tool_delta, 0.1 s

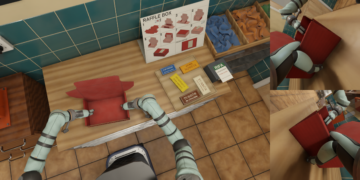R -47 993 206, -18 95 24, -98 -14 -16, 16, tips 9 16 105, 18 44 102, 4 45 105. L -275 995 167, 7 95 29, -97 13 -18, 22, tips 12 -22 104, 17 -57 105, 3 -57 106. Base. Camera 1010, 0 95 30, 100 -1 0

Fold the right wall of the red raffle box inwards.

R502492515500499499485t500500500i499490495m500496498 L502503510501500500502t504502500i500500500m500500500 B500500500
